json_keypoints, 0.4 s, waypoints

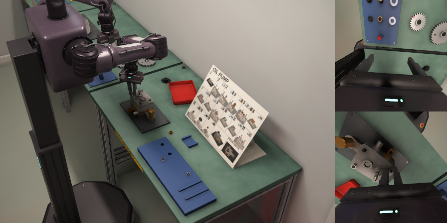R 365 68 85, -1 0 -100, -71 70 0, 12. L 371 355 171, 0 0 -100, 100 1 0, 98. Base. Camera -247 -1406 1256, 37 68 -63, 87 -49 0
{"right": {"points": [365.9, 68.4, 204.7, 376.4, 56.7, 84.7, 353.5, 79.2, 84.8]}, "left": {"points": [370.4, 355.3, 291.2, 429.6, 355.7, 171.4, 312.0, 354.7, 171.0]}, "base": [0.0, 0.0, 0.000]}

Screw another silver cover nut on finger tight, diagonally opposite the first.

{"right": {"points": [365.8, 69.1, 204.1, 363.9, 58.3, 84.2, 367.1, 78.0, 84.0]}, "left": {"points": [370.6, 355.0, 291.1, 429.7, 355.7, 171.3, 312.1, 354.6, 171.0]}, "base": [-0.1, 0.0, 0.000]}
